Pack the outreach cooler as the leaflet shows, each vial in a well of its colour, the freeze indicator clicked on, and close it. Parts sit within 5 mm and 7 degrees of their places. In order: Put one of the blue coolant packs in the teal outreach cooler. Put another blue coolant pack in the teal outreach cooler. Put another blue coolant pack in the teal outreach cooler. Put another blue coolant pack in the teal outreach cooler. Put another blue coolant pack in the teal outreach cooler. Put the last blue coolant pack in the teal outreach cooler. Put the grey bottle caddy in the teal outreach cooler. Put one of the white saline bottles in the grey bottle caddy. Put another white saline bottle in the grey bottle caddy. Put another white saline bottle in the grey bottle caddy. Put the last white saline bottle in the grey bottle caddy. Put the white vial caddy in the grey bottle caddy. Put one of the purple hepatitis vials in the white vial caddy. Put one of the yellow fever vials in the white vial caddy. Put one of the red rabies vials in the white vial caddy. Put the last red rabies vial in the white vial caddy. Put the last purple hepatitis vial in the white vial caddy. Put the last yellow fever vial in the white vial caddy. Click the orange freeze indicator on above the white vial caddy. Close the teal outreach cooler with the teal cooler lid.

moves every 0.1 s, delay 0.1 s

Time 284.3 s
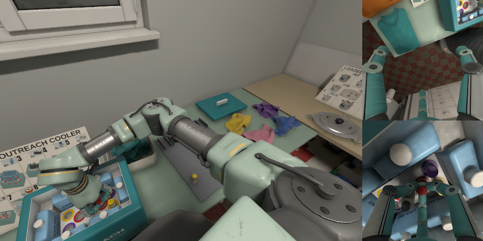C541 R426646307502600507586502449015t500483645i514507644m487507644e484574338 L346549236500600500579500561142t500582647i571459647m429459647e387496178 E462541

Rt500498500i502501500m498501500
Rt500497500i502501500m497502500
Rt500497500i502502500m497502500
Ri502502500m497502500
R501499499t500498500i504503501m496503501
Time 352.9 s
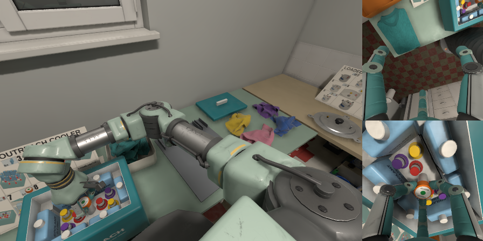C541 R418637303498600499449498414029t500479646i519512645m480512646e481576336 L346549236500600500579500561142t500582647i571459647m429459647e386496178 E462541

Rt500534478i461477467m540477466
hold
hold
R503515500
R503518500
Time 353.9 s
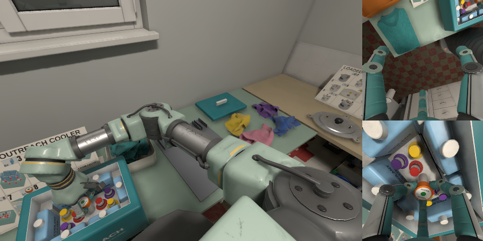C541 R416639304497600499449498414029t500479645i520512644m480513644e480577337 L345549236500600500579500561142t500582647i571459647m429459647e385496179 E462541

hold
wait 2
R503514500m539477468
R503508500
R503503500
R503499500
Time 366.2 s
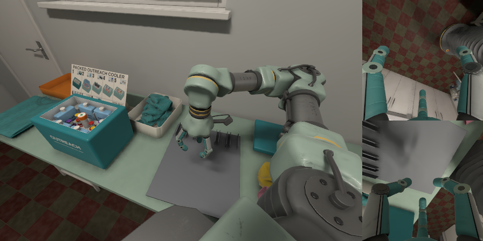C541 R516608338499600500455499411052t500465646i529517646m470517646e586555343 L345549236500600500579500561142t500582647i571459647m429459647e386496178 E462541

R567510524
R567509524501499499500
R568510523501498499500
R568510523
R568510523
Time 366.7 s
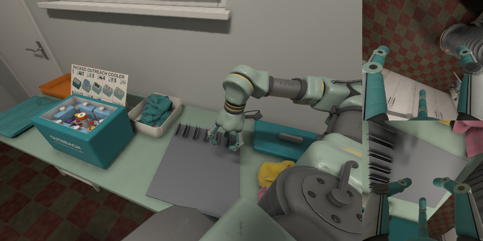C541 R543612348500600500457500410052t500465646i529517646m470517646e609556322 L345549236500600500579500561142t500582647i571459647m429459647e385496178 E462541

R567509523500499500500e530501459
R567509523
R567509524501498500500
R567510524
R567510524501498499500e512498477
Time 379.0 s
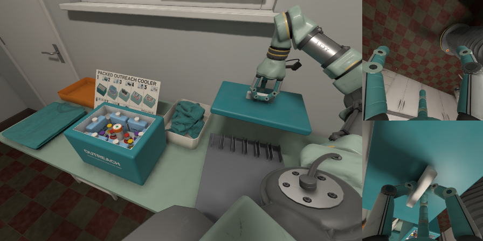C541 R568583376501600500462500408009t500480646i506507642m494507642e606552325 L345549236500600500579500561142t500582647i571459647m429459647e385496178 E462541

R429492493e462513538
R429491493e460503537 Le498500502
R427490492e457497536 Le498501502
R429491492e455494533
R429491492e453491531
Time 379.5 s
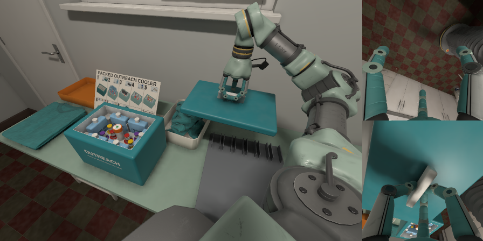C541 R539581374500600500462500408009t500480646i506507642m494507642e591554340 L345549236500600500579500561142t500582647i571459647m429459647e385497177 E462541

R429491492e451488529
R430491493e448486527
R430492493e446483524
R430492492e445484521
R430493492e443482518
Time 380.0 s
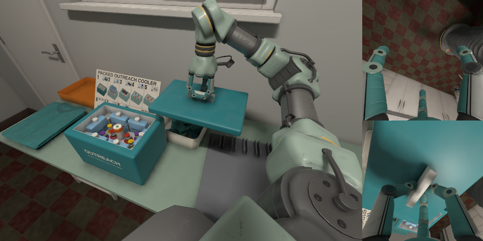C541 R513579372500600499462500408009t500480646i506507642m494507642e574550349 L345549236500600500579500561142t500582647i571459647m429459647e385496177 E462541

R430494492e440481515
R430497493e440480511
R430500493501499500500e438483508
R431502493e435490506
R431503493e433497503
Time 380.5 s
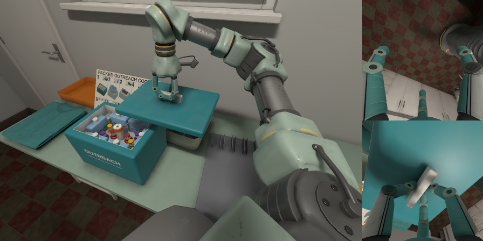C541 R481579370501600500463500407010t500480646i506507642m494507642e546541356 L345549235500600500579500561142t500582647i571459647m429459647e386497177 E462541

R431504493e433499499
R431504493
R431504493
R432503493
R435504494
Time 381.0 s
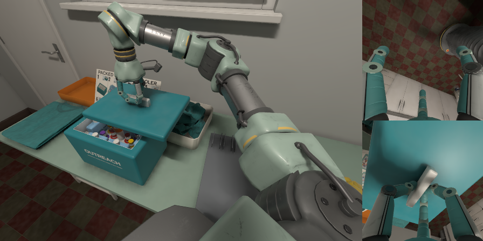C541 R454581368501600500463500407010t500480646i506507642m494507642e524541355 L346549235500600500579500561142t500582647i571459647m429459647e386496177 E462541

R440505494
R452510495
R464514496
R480517498
R491516499
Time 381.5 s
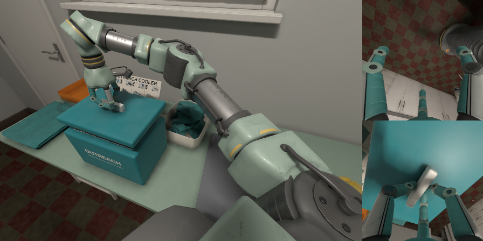C541 R433586367501600500463500407010t500480646i506507642m494507642e500542348 L346549235500600500579500561142t500582647i571459647m429459647e387496177 E462541

R499511499
R501506499
R502502499
R502500499
hold
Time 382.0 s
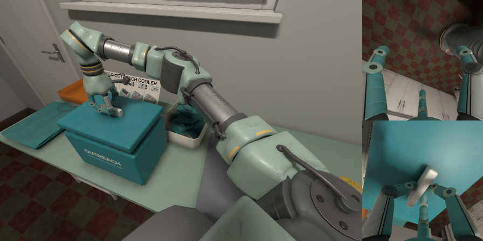C541 R430591367501600500463500407010t500480646i506507642m494507642e497545347 L346549235500600500579500561142t500582647i571459647m429459647e386496177 E462541

hold
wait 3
R503497500
R504497500
R505497501
hold
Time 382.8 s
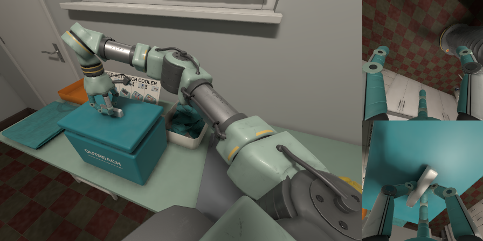C541 R431592367501600500463500407010t500480646i506507642m494507642e498546347 L346549235500600500579500561142t500582647i571459647m429459647e386496177 E462541

hold
hold
R503500498499499501500
R503503498498499502500
R503505498
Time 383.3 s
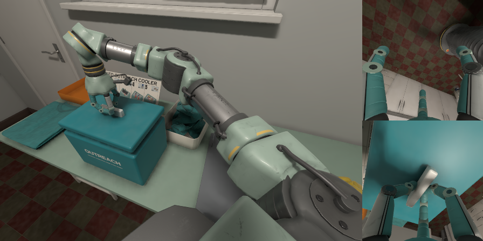C541 R431592367500600500463500407010t500480646i506507642m494507642e498546348 L346549235500600500579500561142t500582647i571459647m429459647e386496177 E462541

R503505499
R502504499
R502503499500500501500
R502503498
R502503499
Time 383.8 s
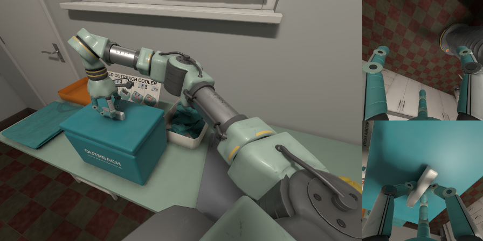C541 R432596367498600498464498407009t500480646i506507642m494507642e500549349 L346549235500600500579500561142t500582647i571459647m429459647e386496177 E462541

R502503499
R502502499
R502500499
hold
hold
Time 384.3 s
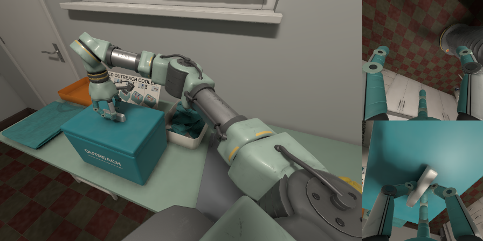C541 R432598367498600498464498407010t500480646i506507642m494507642e500550349 L346549235500600500579500561142t500582647i571459647m429459647e386496177 E462541

R502498499t500531480i489481488m511481488
Rt500512495i496494497m504494497
Rt500499500i501500500m499500500
Rt500498500i502501500m498501500
Rt500497500i503501500m497501500
Rt500497499i503501500m497501500
Rt500491499i516506502m485506502
Rt500493500i516506503m485506503
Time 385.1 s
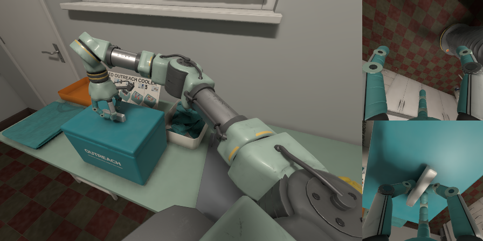C541 R431597367498600498464498407019t500474646i509509643m490509643e500550349 L346549235500600500579500561142t500582647i571459647m429459647e386496177 E462541

Rt500497501m487505503
Rt500501501i506502502
Ri503501501
R502497499m498500501
R502494499
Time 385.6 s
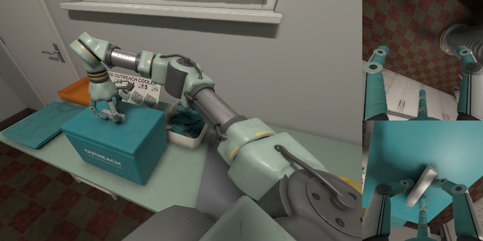C541 R431597367498600498464498407042t500470647i525515646m475515646e500550349 L346549236500600500579500561142t500582647i571459647m429459647e386496177 E462541

R502488499i501500500
R502484500
R502479500
R502475499
R503471498
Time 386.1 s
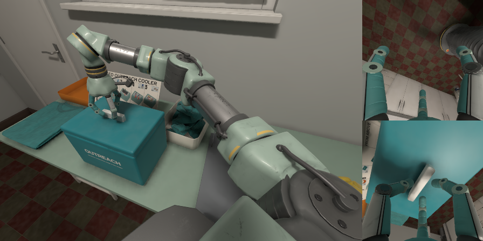C541 R432592367498600498464498407043t500470647i526515646m474515647e500547349 L346549235500600500579500561142t500582647i571459647m429459647e386496177 E462541

R504469494t500496500i504502500m497502500
R510467484t500488500i511506500m489506500
R515466473501500499500t500488500i511506500m489506500
R519470466e514488504
R519476465501500499500
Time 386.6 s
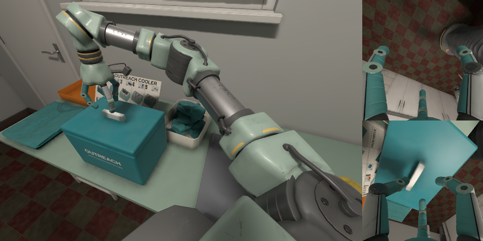C541 R435578360499600499464499407067t500458647i536521646m464520647e503538349 L346549235500600500579500561142t500582647i571459647m429459647e386496177 E462541

R517484470501500499500
R513489478
R508493487
hold
hold
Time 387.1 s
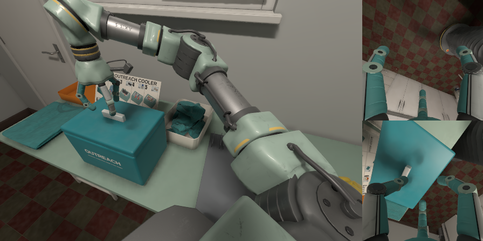C541 R439574351500600500463500407069t500457647i537521646m463521647e507537350 L345549236500600500579500561142t500582647i571459647m429459647e386497177 E462541

hold
hold
hold
hold
R501499500
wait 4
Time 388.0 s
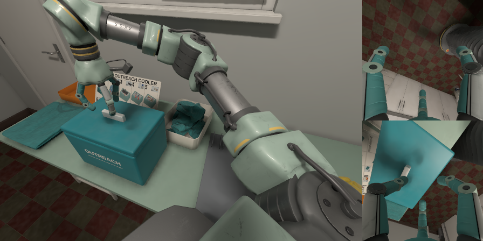C541 R439574351500600500464500407069t500457647i537521646m463521647e506536350 L346549236500600500579500561142t500582647i571459647m429459647e386497177 E462541

hold
hold
hold
hold
hold
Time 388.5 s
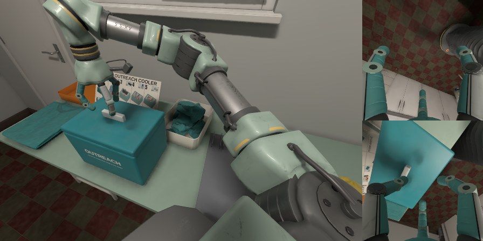C541 R439574351500600500464500407069t500457647i537521646m463521647e506536350 L346549236500600500579500561142t500582647i571459647m429459647e386497177 E462541

done
